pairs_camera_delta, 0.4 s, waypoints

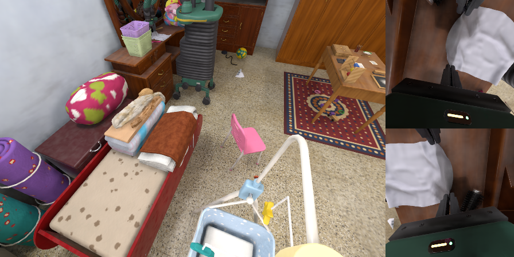R -495 -1273 2083, 0 66 75, -98 -15 12, 6. L -522 -1165 1991, 0 65 76, 98 15 -13, 1. Base. Camera 1579, 1 -65 -76

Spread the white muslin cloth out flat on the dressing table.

R: position x=+5 y=-35 z=-14 rotation rx=-0.1 ry=-1.7 rz=-7.4 grip=-1 | L: position x=+22 y=-33 z=-14 rotation rx=-0.1 ry=-1.6 rz=-7.8 grip=+2 | base forward=+0 left=+0 turn_left=+0.0
